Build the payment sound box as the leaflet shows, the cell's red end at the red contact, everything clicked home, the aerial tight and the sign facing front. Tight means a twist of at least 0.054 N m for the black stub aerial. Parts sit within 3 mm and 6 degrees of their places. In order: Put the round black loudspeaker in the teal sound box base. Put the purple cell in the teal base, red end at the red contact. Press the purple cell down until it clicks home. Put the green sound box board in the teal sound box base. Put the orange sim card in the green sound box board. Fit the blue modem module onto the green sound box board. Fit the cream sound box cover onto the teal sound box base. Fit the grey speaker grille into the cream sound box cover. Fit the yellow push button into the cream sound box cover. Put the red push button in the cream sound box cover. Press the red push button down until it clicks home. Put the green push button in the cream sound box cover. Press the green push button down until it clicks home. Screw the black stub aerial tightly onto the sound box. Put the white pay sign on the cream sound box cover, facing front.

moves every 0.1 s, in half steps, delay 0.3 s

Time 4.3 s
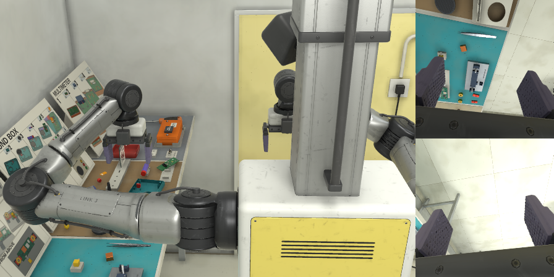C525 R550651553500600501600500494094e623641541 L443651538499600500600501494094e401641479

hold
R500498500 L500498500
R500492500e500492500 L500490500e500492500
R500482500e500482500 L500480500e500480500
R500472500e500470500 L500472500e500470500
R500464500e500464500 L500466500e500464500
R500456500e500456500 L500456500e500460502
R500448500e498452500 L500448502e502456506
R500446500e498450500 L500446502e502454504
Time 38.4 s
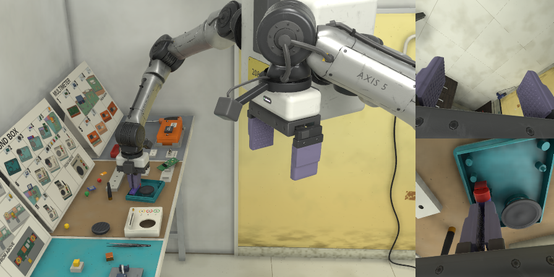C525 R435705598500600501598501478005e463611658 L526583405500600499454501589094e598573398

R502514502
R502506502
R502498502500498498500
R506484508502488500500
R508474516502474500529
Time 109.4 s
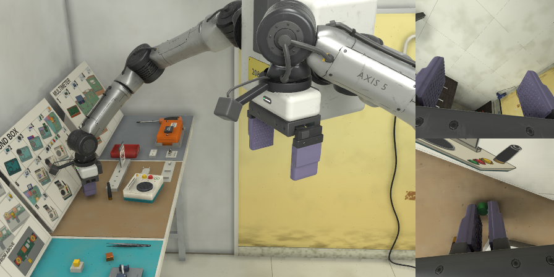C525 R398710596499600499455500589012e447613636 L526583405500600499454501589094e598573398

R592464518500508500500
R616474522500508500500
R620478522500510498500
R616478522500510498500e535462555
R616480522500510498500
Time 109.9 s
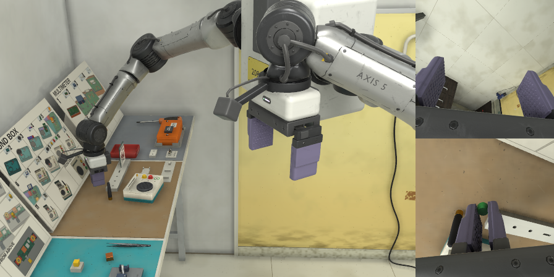C525 R414700599498600499459500591012e453604651 L526583405500600499454501589094e598573398

R616480524500510498500
R616484524500510498500
R606492520500508500500
R590506514500506500500
R556524509500504498500
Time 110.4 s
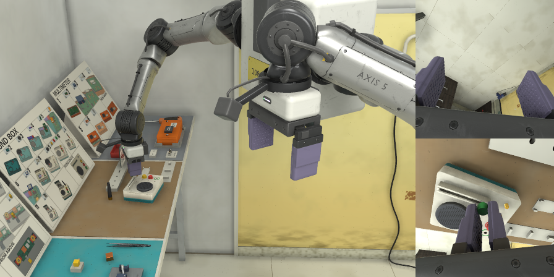C525 R441695604499600500467500594012e462595664 L526583405500600499454501589094e598573398

R524534506
R502526502
R498512498
hold
hold
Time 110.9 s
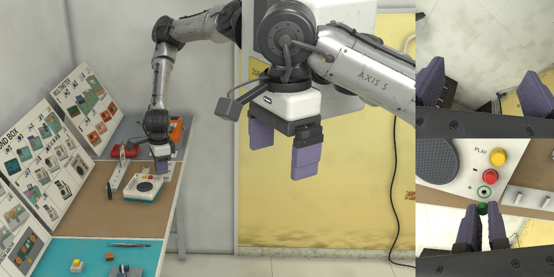C525 R457699607499600500471500596012e465597665 L526583405500600499454501589094e598573398

hold
R498500502
R494502504500500502500
R492502504
R494502502
R496504500
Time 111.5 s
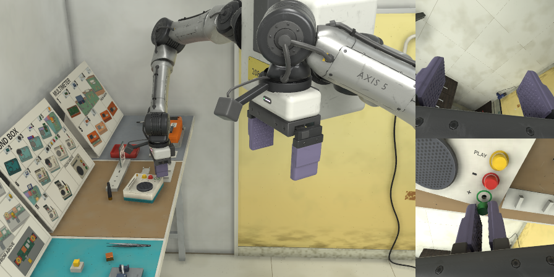C525 R456700607499600500471500596012e465597665 L526583405500600499454501589094e598573398

R494506498
R494506498
R496506498
R498508498
hold
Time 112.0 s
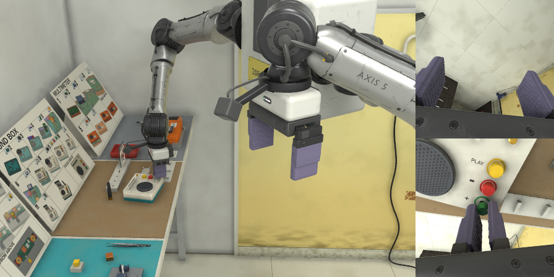C525 R455701608498600500471500596012e465598665 L526583405500600499454501589094e598573398

hold
hold
R500502500
R500506500
R500506500
R500506500
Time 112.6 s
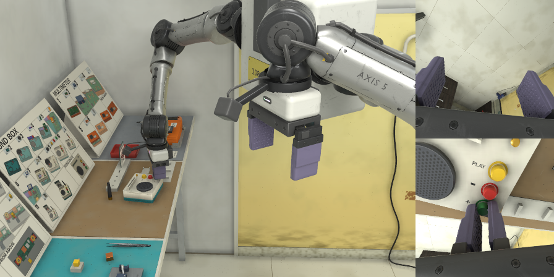C525 R455702607498600500471500596012e464599664 L526583405500600499454501589094e598573398

hold
R500506500500500500514
R500506500500500500510
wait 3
R500500500
R500496500
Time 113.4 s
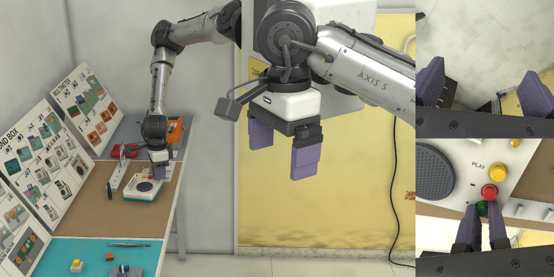C525 R455703607498600500471500596022e464600664 L526583405500600499454501589094e598573398

R496478498500494500500
R486460496500486500505
R464460485500464500500
R442474475500440500500
R431484465500426500500e470500475
R431488469500424500500
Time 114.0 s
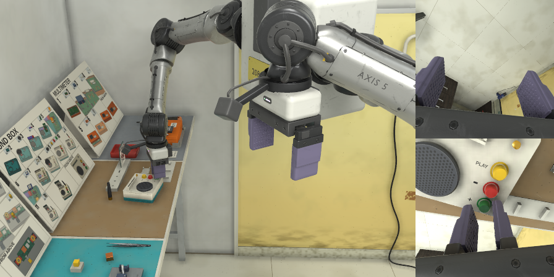C525 R452697606498600500460500592022e464596665 L526583405500600499454501589094e598573398

R431488469500426500500
R433490469502426500500
R431490467500424500500
R431488467500424500500
R431488469500424500500
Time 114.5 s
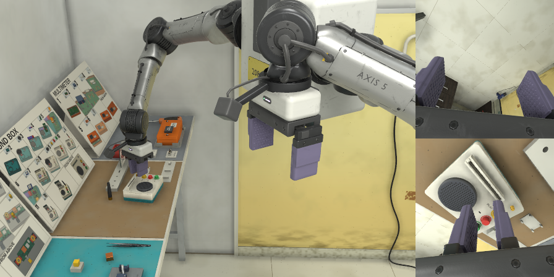C525 R436694599499600498416500554027e457597658 L526583405500600499454501589094e598573398

R435490469500428500500
R450500475500444500500
R468510485500462500500
R486512494500480500500
hold
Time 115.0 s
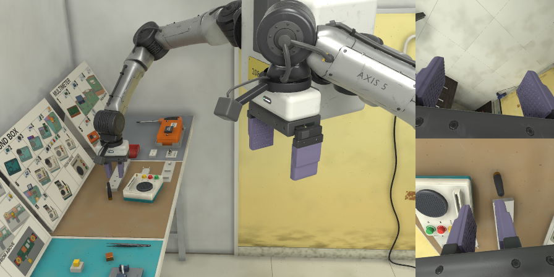C525 R418692591501600498400500492027e450599649 L526583405500600499454501589094e598573398

R500502500
hold
R502500500
R516492508500506502500
R534488515500512502500
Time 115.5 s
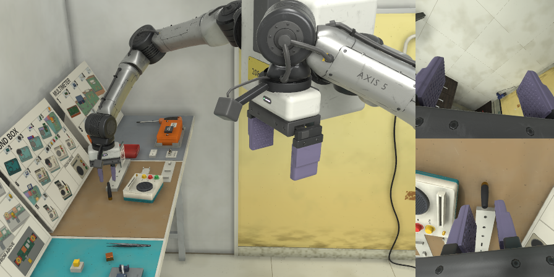C525 R415693590501600498402500479027e449600647 L526583405500600499454501589094e598573398

R560498529500520500500e521482534
R581512539500528498473
R593518544500532500500
R599520546500534500500
R599518546500534500500
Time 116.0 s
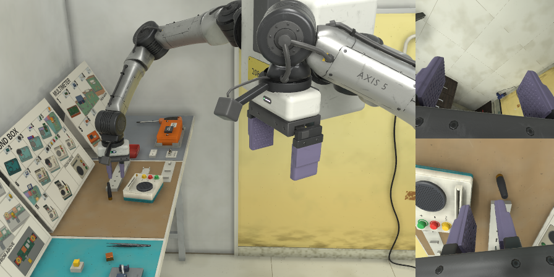C525 R429693596500600498400500495027e453597654 L526583405500600499454501589094e598573398

R593516542500530498500
R567522531500522498500
R538526519500514500500
R516520506
R506508502500502500500
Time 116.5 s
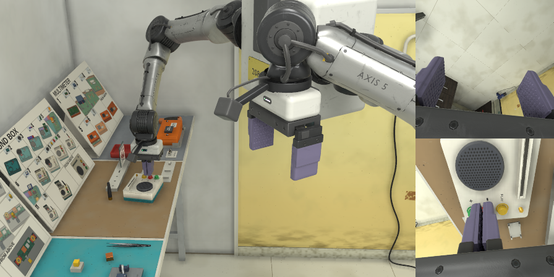C525 R450699606500600499402500520000e462596663 L526583405500600499454501589094e598573398

hold
hold
hold
R502504500
R502506500
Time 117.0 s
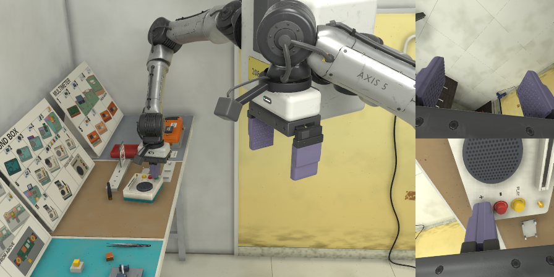C525 R452700606500600499402500522000e462597663 L526583405500600499454501589094e598573398

R502506500
R502504500
R502506500
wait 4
R502506502
hold
hold
R502508500
hold
R502506500
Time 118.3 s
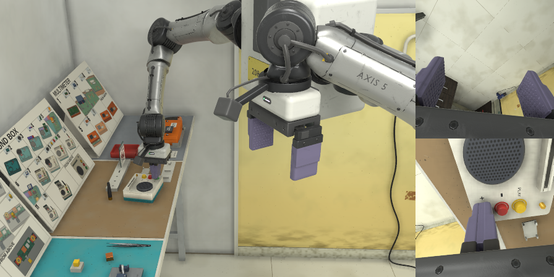C525 R452701607499600498402500522000e462597663 L526583405500600499454501589094e598573398

hold
hold
R502506502
hold
R502508502
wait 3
R502500500
hold
R502496500
R498488500500498500500
R488476496500490500500
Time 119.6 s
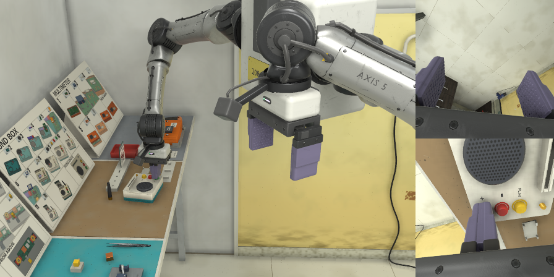C525 R452701606500600499402500522000e462597663 L526583405500600499454501589094e598573398

R476470488500478500527
R454474477500458500500
R435482469500438500500
R425490463500428500500
R425492463500428500500
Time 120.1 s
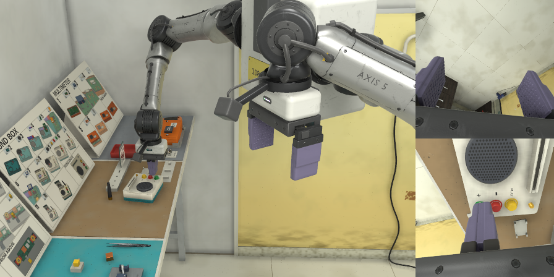C525 R448696604500600499400500506000e461595663 L526583405500600499454501589094e598573398

R425492463500426500500
R423490465500426500500
R423490463500428500500
R427494465500432500500e463502455
R444504473500446500500
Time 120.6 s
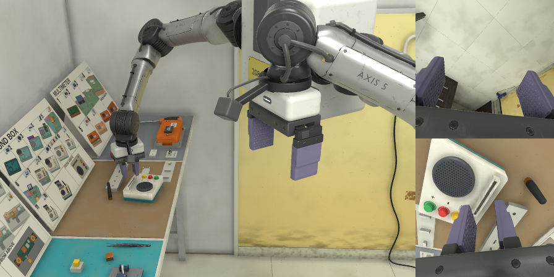C525 R426693594501600499420500440027e453597654 L526583405500600499454501589094e598573398

R464512483500464500500
R484512492500482500500
hold
hold
hold
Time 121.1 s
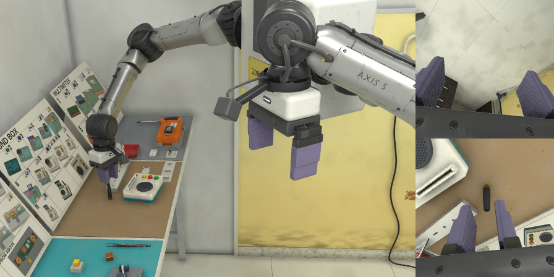C525 R416694589502600499446501416027e447599646 L526583405500600499454501589094e598573398

R502518502
R502534502
R502542500500500502500
R500540498
R500536502
R500534502
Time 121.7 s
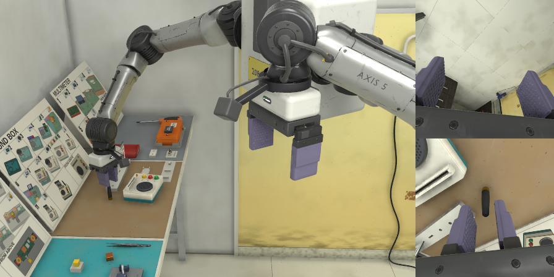C525 R416699589502600499446500416027e447602644 L526583405500600499454501589094e598573398

R502532502
R502530500
R502518500
hold
R498500500
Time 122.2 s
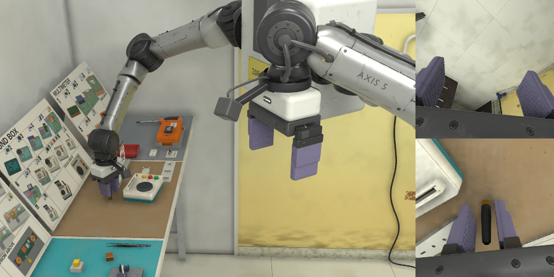C525 R416708590501600499446500416027e447607641 L526583405500600499454501589094e598573398

R498500500500500500473
hold
hold
hold
hold
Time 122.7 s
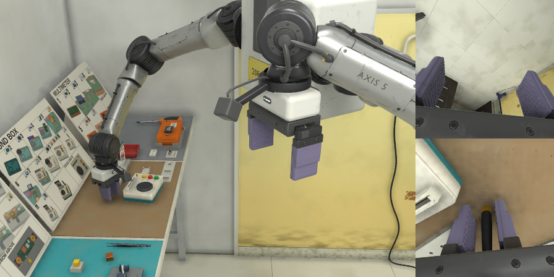C525 R416710589501600499446500416027e447607640 L526583405500600499454501589094e598573398

hold
hold
hold
R506480508500492500500
R514462518500480500500
R527458538500460500500
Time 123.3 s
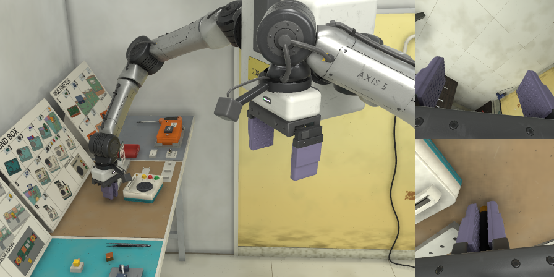C525 R416710590501600499446500416011e447607640 L526583405500600499454501589094e598573398

R539464551500444498500
R547466557500434498500
R547466557500432500500
R545468557500432500500
R543472555500436498500
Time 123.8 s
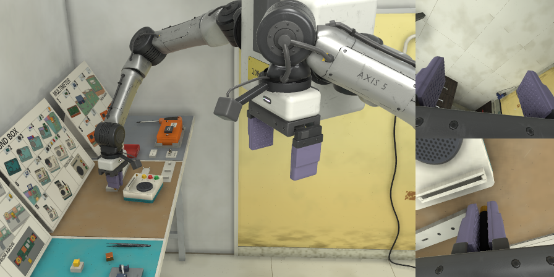C525 R422701597501600500474500403011e451599652 L526583405500600499454501589094e598573398

R533490541502452498500
R522506528500470500500
R510512510500486500500
hold
R500502500
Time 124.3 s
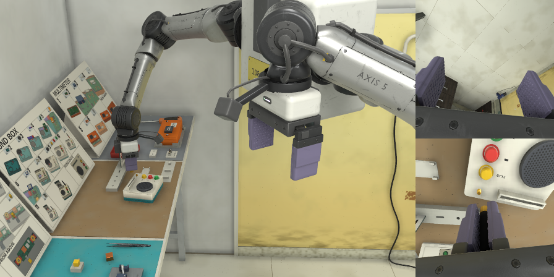C525 R432695610502600501526501403011e459592662 L526583405500600499454501589094e598573398

R500500500500500500500
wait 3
R502504500
R506508498
R508510498
R506508498
